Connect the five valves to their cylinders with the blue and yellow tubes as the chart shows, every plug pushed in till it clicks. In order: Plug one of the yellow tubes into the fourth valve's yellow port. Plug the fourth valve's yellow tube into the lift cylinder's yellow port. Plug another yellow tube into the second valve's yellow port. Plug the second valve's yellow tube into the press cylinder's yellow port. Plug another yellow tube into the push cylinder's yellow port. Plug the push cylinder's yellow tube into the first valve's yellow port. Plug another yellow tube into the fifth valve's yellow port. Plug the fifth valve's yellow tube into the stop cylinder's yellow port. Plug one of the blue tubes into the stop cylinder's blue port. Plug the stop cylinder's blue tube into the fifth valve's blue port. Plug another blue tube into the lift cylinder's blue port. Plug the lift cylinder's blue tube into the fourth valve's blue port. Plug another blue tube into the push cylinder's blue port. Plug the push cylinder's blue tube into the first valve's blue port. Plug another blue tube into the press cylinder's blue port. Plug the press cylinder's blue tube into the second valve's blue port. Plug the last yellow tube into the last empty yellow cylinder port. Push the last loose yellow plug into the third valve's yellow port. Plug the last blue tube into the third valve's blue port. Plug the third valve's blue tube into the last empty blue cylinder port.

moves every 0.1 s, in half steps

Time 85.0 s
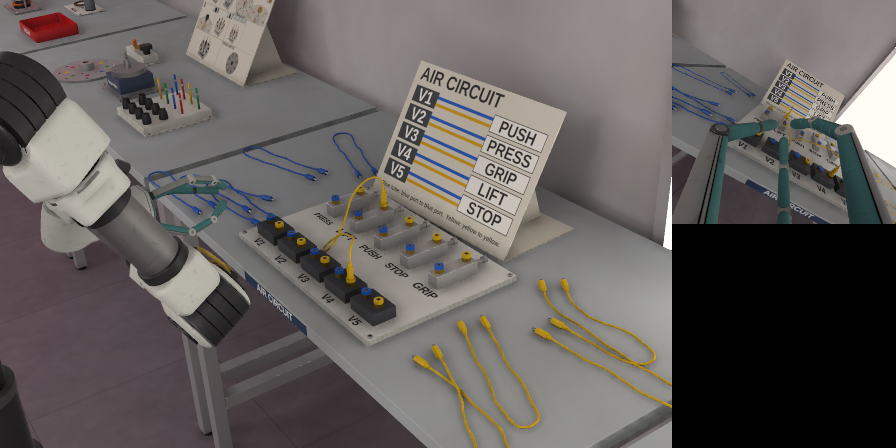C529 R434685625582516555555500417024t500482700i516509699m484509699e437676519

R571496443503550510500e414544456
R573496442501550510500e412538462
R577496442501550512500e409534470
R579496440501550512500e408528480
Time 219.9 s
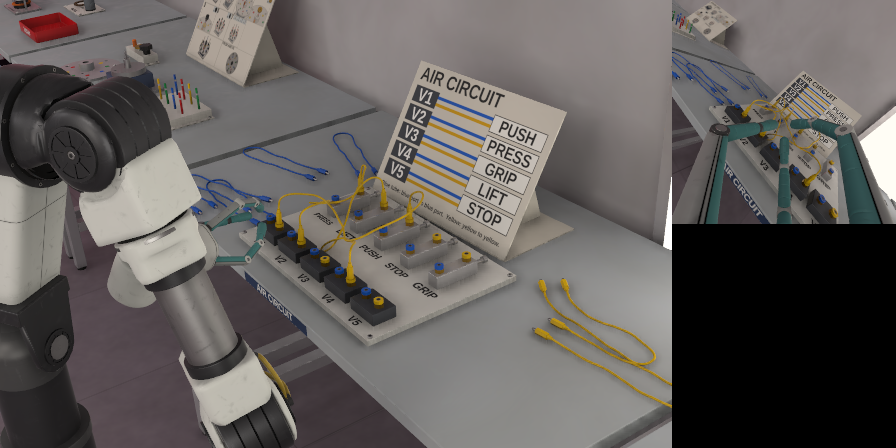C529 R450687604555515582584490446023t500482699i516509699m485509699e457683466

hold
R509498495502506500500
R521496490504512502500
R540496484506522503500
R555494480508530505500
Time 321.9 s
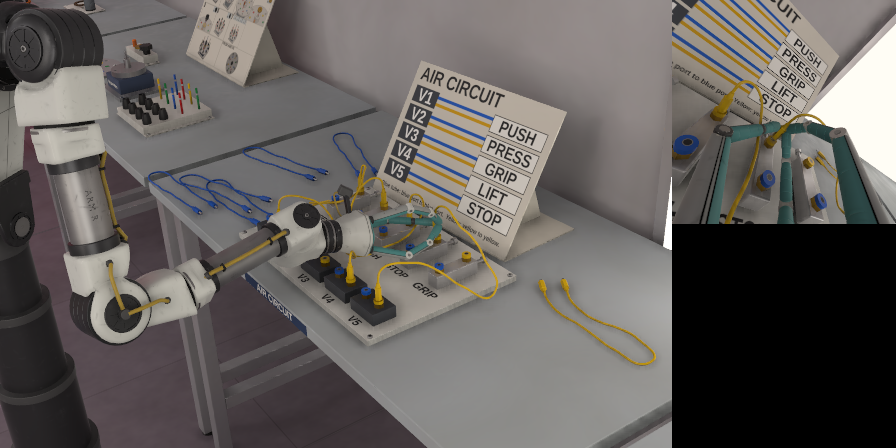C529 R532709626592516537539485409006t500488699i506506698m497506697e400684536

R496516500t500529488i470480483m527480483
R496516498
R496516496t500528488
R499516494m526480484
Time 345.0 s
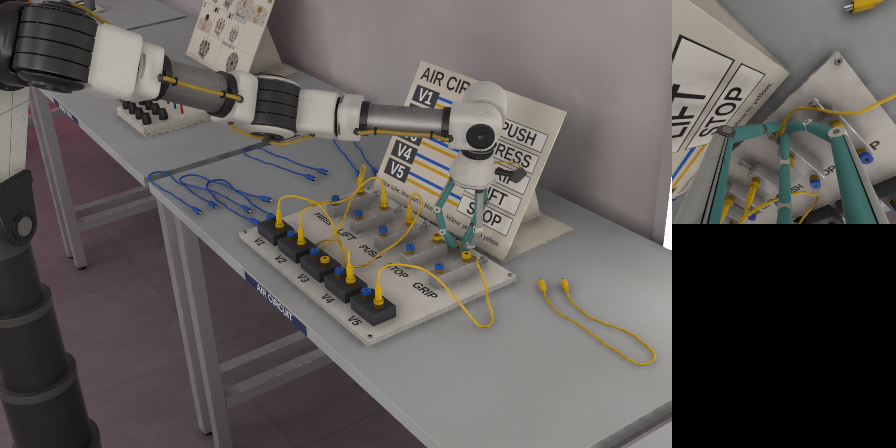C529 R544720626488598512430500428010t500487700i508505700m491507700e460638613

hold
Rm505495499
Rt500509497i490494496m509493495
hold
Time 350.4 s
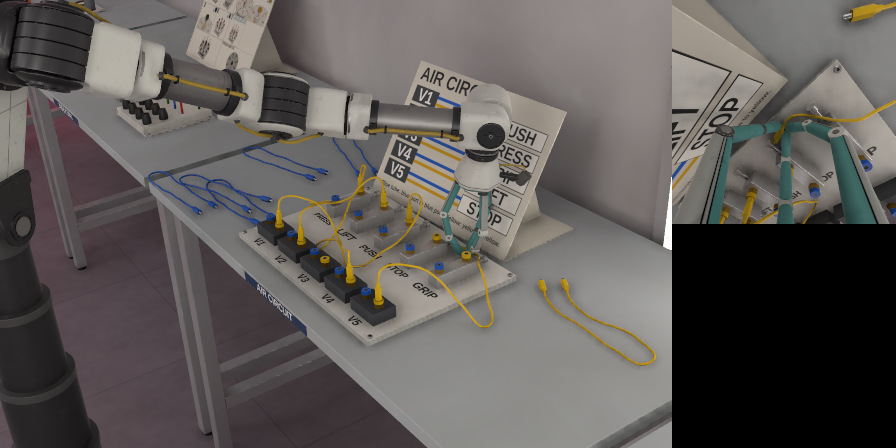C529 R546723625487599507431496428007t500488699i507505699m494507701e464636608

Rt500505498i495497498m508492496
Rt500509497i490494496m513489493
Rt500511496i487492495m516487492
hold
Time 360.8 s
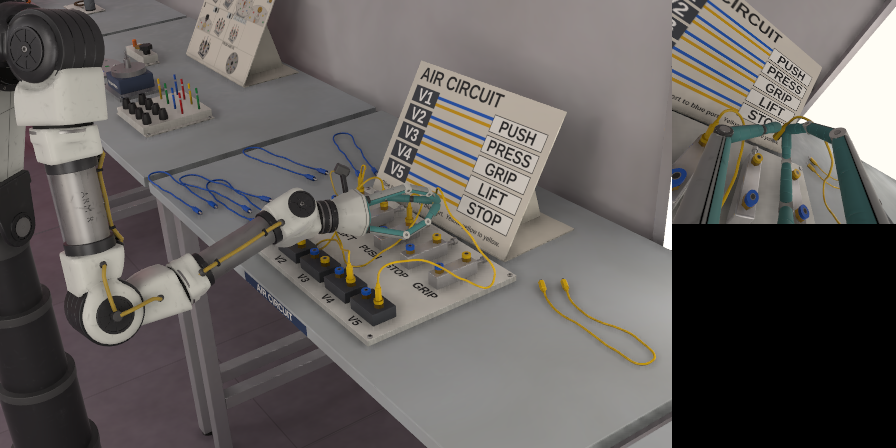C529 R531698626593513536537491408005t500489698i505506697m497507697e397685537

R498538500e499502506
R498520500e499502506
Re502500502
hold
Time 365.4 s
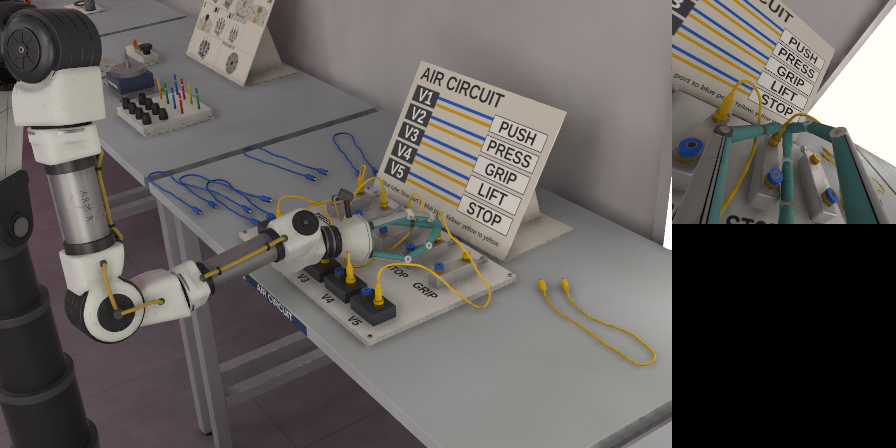C529 R531711626592515537538494408005t500489698i507505698m499507696e397685539

R498490500
R498490500t500527489
hold
hold
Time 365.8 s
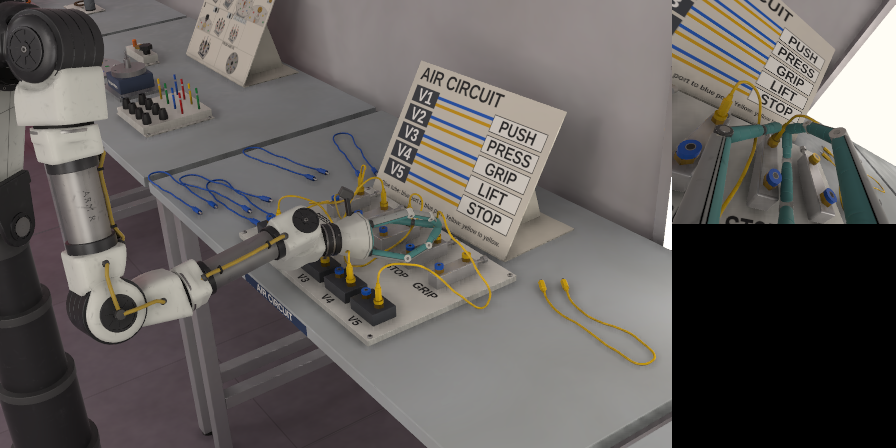C529 R531710626592515537538494408004t500489698i505505697m498507696e398685538

R498492500500500498500
hold
hold
Rt500524491i474483486m522482487
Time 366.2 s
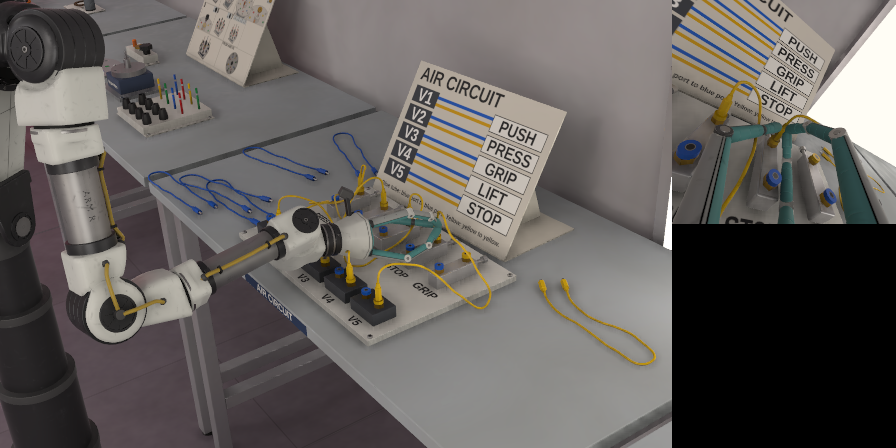C529 R532710626592515537538494408004t500489698i505505697m498507697e397685539

Rt500512496i488491494m509490495
Rt500498500i504500500m493499501
Rt500493502i510503502m487502503
Rt500493502i511503502m486503503
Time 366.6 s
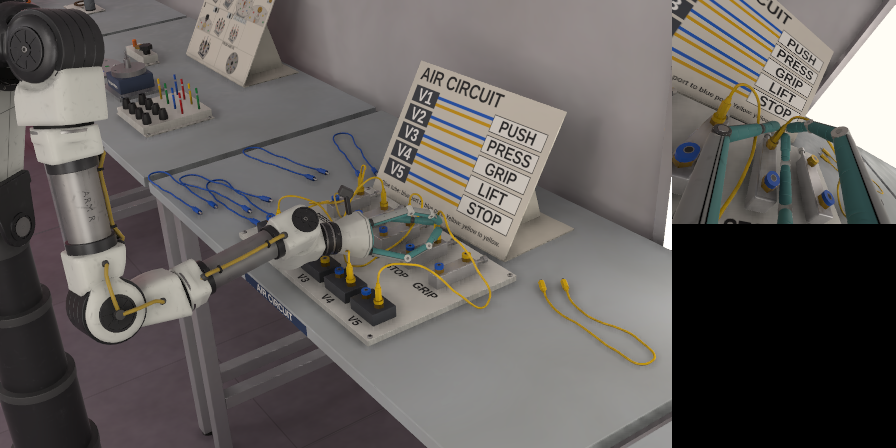C529 R532709626592514537538494408016t500484699i511507698m489508699e397685539

Rt500494501i510503502m488502502
Rt500498500i503501501m496501501
Rt500501500
R491498495t500501500i499500500m502499500
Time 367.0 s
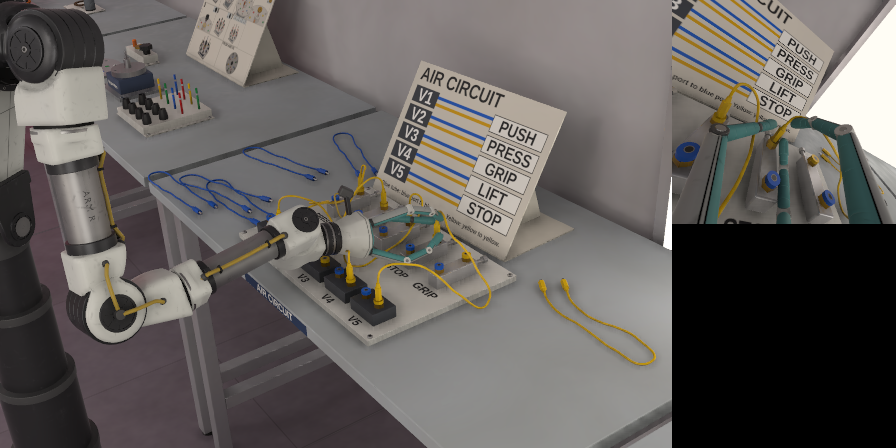C529 R532709626592515537538494408026t500482700i516509700m482510700e397685539

R477494489
R462480484m502499500
R448456480m502499500
R450430482
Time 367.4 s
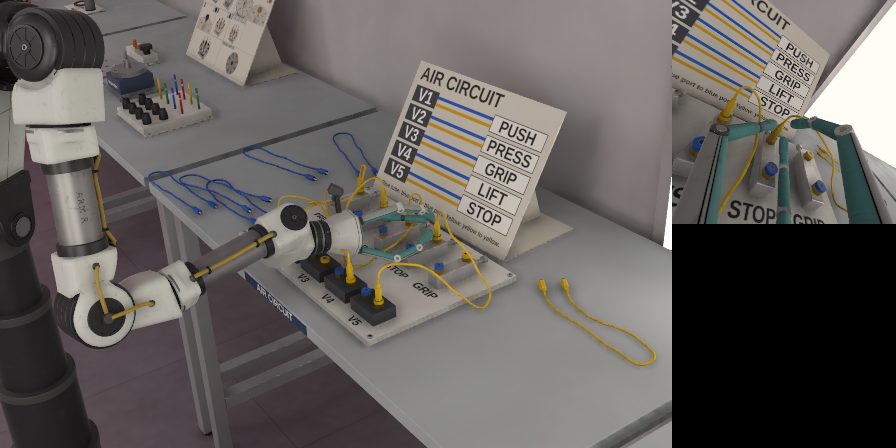C529 R526706624592515537538494408024t500482700i516509700m484509700e394684535

R460412483
R471408489
R479414492m500501500e532478445
R482428496e535480454
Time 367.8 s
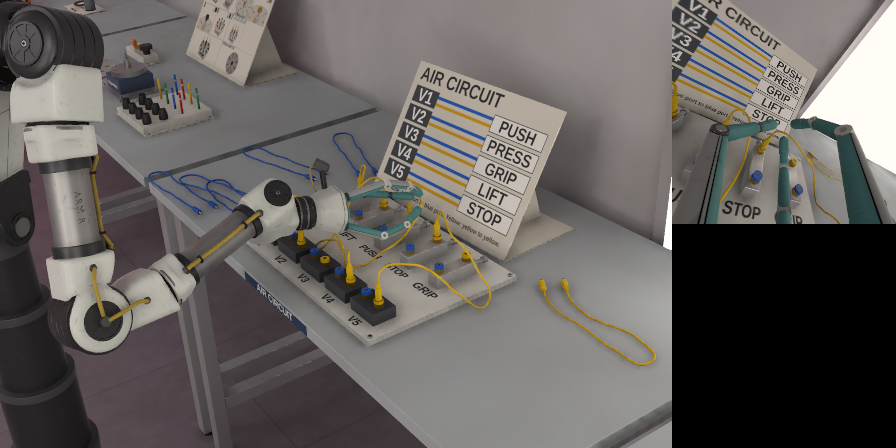C529 R521692622592515537538494408024t500482700i516509700m485509700e395681526

R486444496
R490462497
hold
R496488500
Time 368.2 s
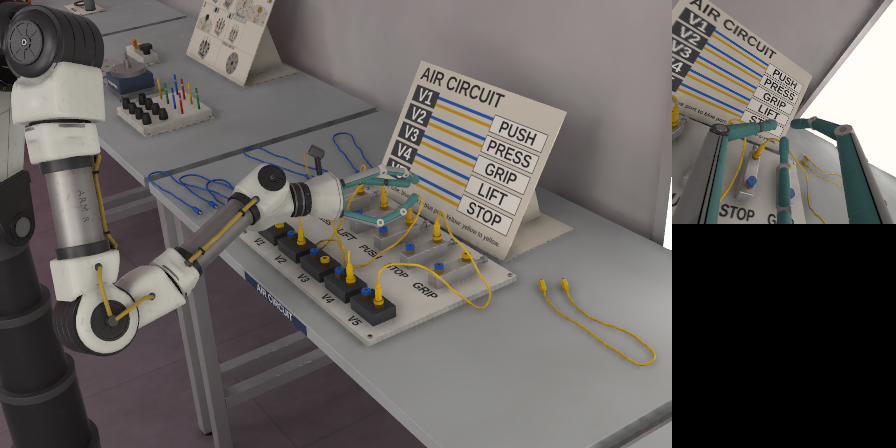C529 R520686621592515537538494408024t500482700i516509700m485509700e398679522

hold
hold
hold
B500501500
B504506500
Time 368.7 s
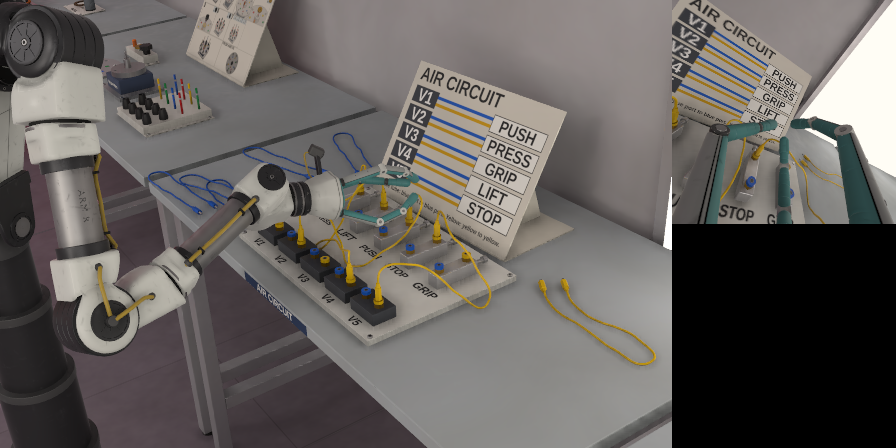C529 R520686621592515537538494408024t500482700i516509700m485509700e398679521

B509515500
B516526499
R489494509 B522536499
B527544499
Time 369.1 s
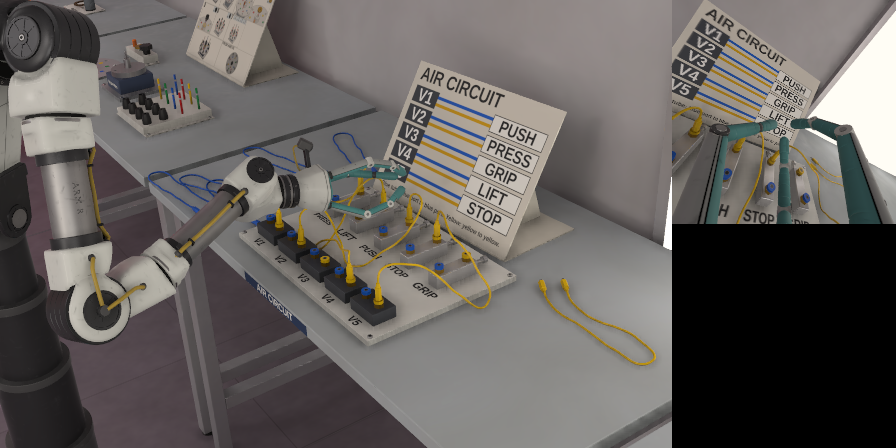C529 R513686632592515536538494408024t500482700i516509700m485509700e391679532

B531550499
B533553499
B534554498
B534554498
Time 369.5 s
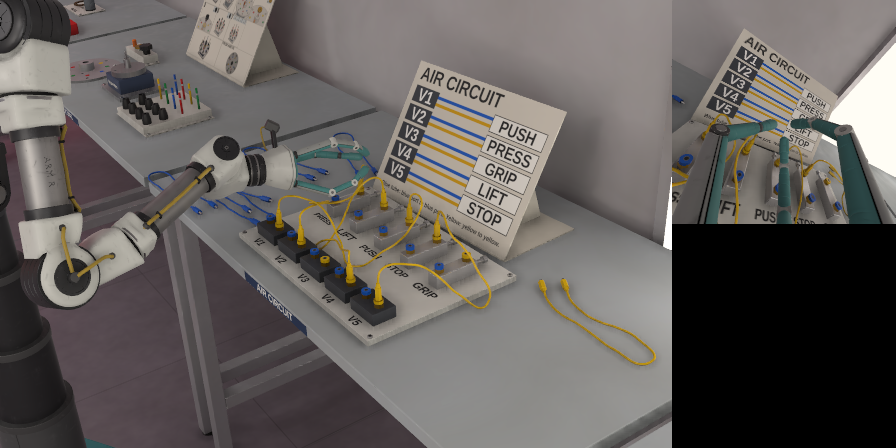C529 R497685656592514536537494407024t500482700i516509700m485509700e377679554

B532551499
B529546499
B525539499
B519530500
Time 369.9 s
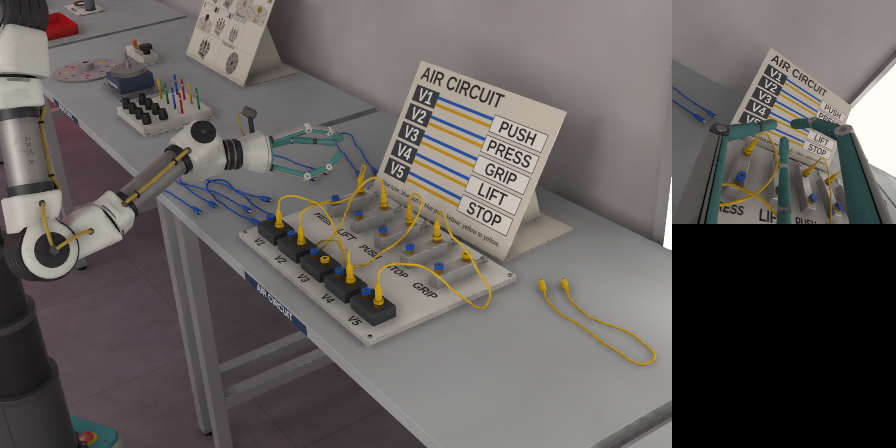C529 R486685674592514536537494407024t500482700i516509700m485509700e365679573

B512520500
B506509500
hold
hold
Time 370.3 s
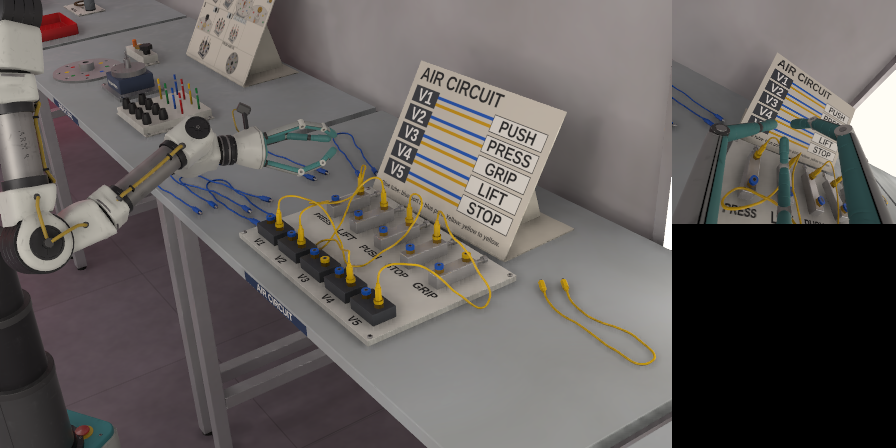C529 R484686678592514536537494407024t500482700i516509700m485509700e363679579

hold
hold
hold
hold
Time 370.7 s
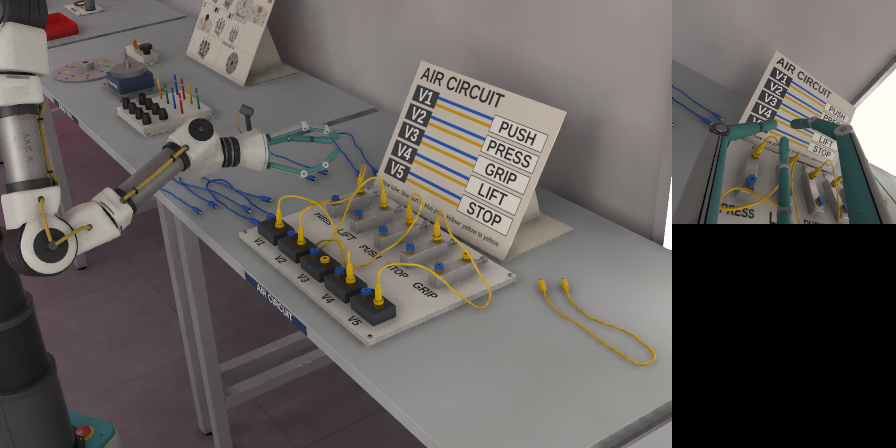C529 R485686677592515536537494407024t500482700i516509700m485509700e362679579

hold
hold
hold
hold
R498498502500494500500
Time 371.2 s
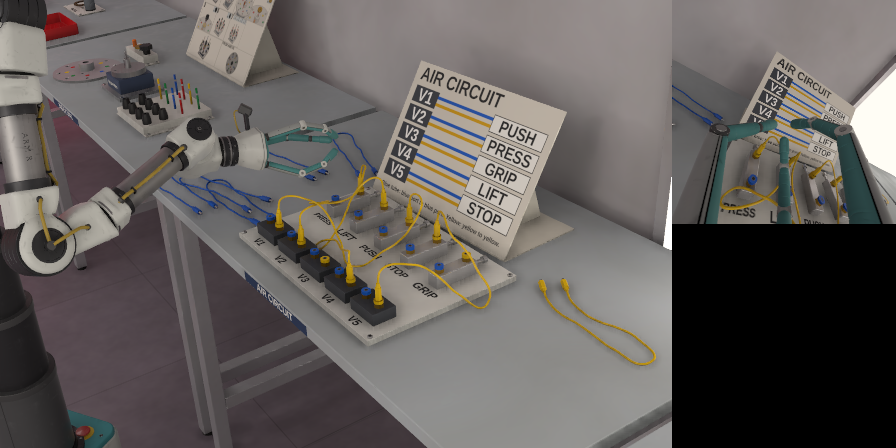C529 R484686677592515536537494407024t500482700i516509700m485509700e362679579

R498498504500486500500e543472454
R499498508500476500500e575448426
R499496510502468500500e601426407
R498496514502460502500e622402399
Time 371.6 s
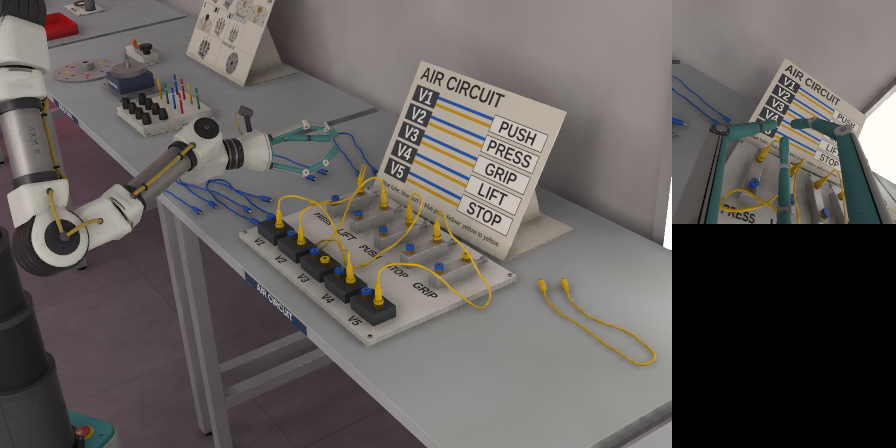C529 R484685679587514548549494413024t500482700i516509700m485509700e371673570

R498496518502454502500e636382402
R500496522500452504500e642370417
R499498526500450504500e638366439
R499496528497450506500e627370460
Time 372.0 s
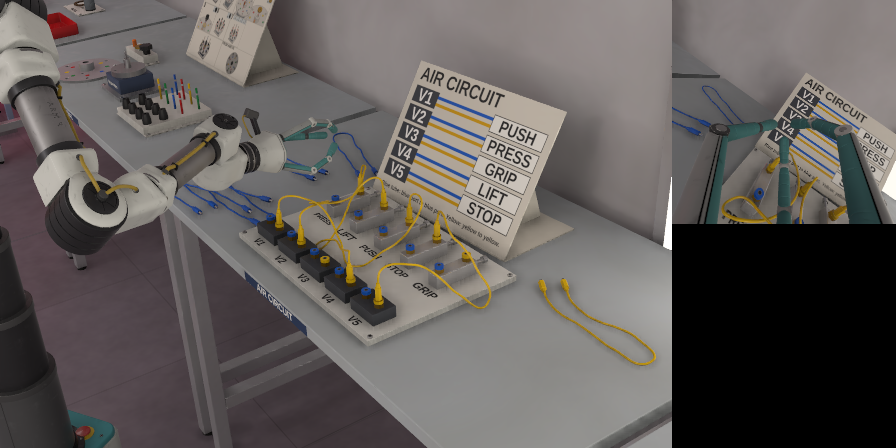C529 R484685684571515569570496429024t500482700i516509700m485509700e392654555

R499496530495450506500e615380479
R499494530495450506500e603392493
R498496532493450505500e590408506
R500496534491450505500
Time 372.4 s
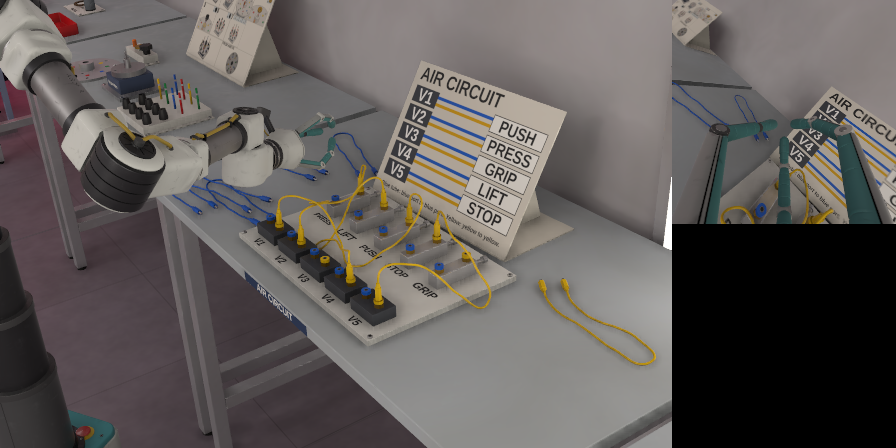C529 R482685690548519585587497451024t500482700i516509700m485509700e410635553

R500494536489450507500
R502492538489452507500e555468532
R502494540487452507500
R499496542485452504500
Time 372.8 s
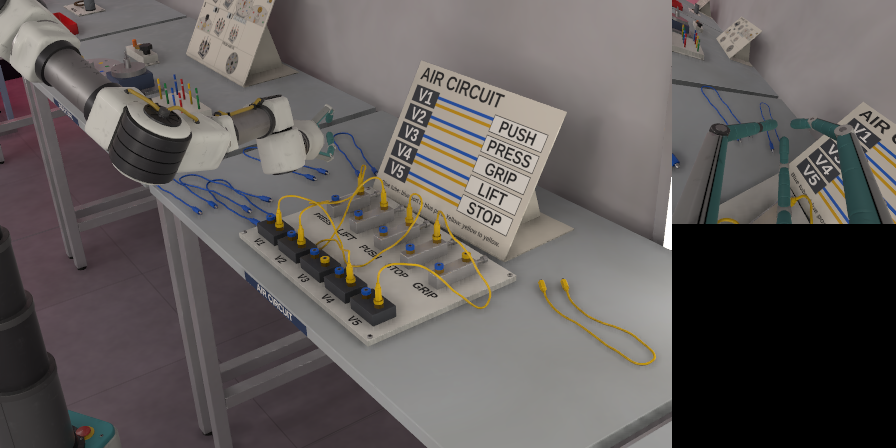C529 R481685697522526594597498477024t500482700i516509700m485509700e420627557

R501496542481454504500
R501494544482454502500
R501494546480454502500
R499494548478456502500
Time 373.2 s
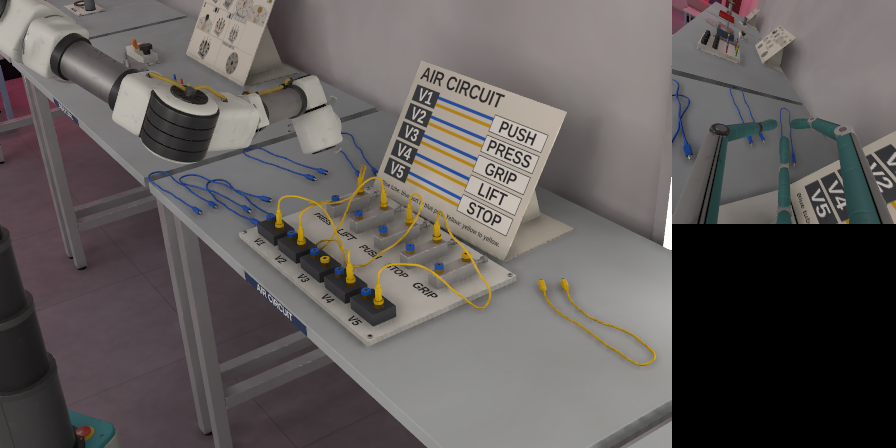C529 R480686705497535594600499504024t500482700i516509700m485509700e430624567

R499492548476458499500
R499492546474460497500e549496586
R499492546472462495500e532526588
R497494546469464493500e526542593
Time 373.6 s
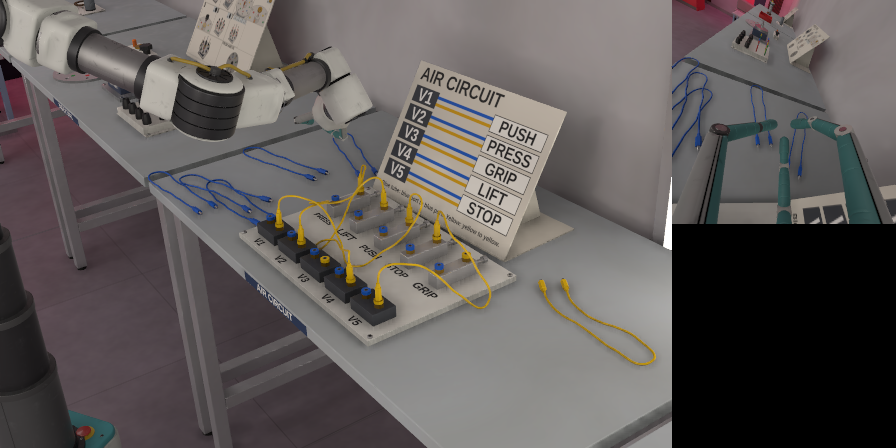C529 R479686712477548585596500526024t500482700i516509700m485509700e439622581

R496496550467464488500e525540605
R496498552467466486500
R494498554466466484500
R492498553466470482500
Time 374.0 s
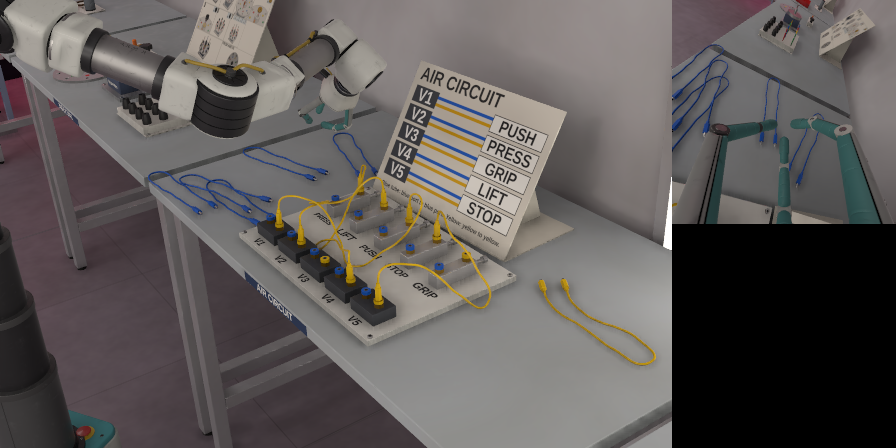C529 R478688719465564568589500545024t500482700i516509700m485509700e442628597

R492498551464472480500
R491502549464474478500
R491504547462476476500
R489506545463478474500
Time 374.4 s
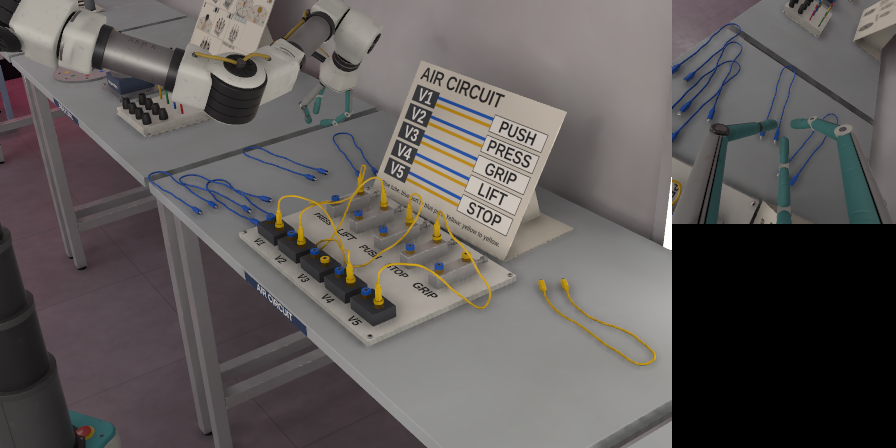C529 R477691726465580548581501558024t500482700i516509700m485509700e445630616

R489508541463480470500
R488510539463482470500
R488514535463484468500
R488516533464488466500
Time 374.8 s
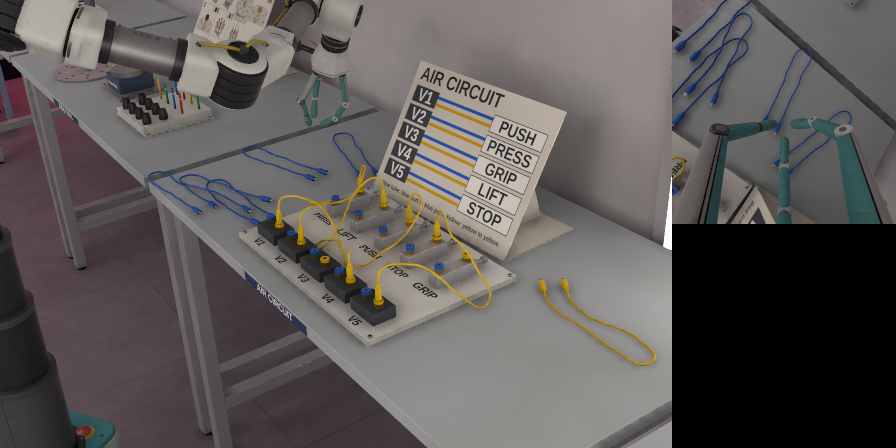C529 R476694731475593527575501566024t500482700i516509700m485509700e444629632

R487518531464490466500e489488581
R487518527466492466500
R487518523468492466500
R490520519469494468500
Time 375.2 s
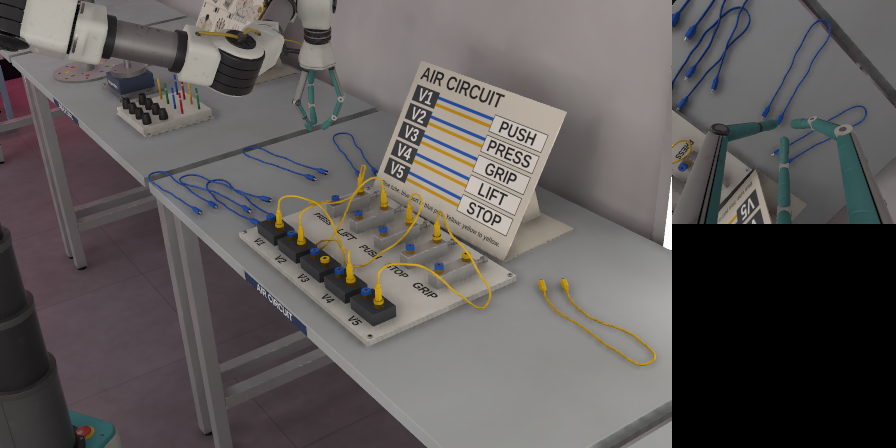C529 R476698734493599507572500570024t500482700i516509700m485509700e442628644

R490518515473496471500
R491516511479498475500
R491512509482498480500
R493510505486498484500
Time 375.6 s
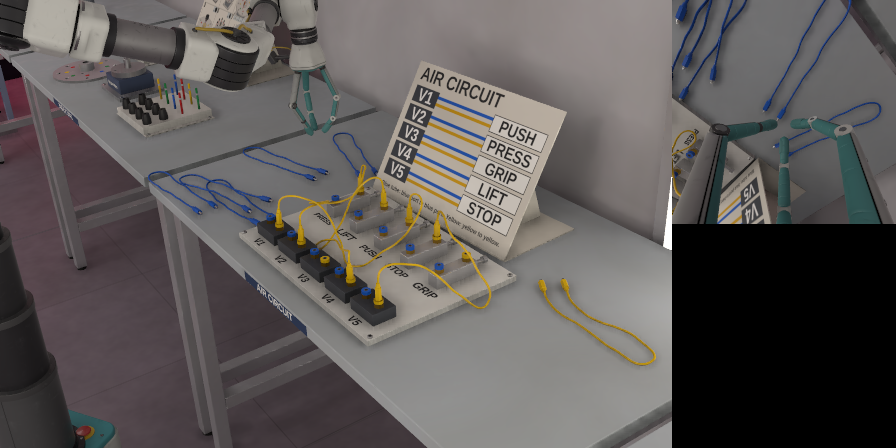C529 R476701736506600494571500571024t500482700i516509700m485509700e439628652

R494506503489500489500
R496504502493500493500
R496500502496500496500
hold
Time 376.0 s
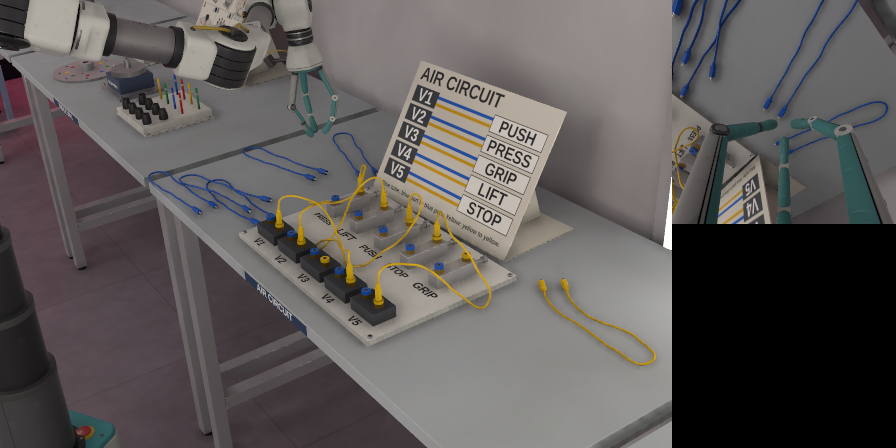C529 R476702736510599490571500571024t500482700i516509700m485509700e437629656

hold
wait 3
R494496497
hold
hold
